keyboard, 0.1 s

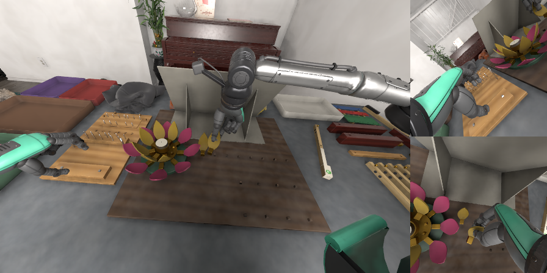R 50 307 308, -30 90 -33, 42 43 80, 0, tips 15 39 123, 24 51 125, 6 53 124, -10 43 56, -22 42 51. L -348 332 226, 15 91 39, -33 42 -84, 58, tips 15 -10 124, 24 -84 125, 6 -83 126, -10 -41 66, -21 -39 60. Base. Camera 428, 4 70 71, 100 -6 0

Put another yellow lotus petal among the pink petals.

R> a4 r4 e2
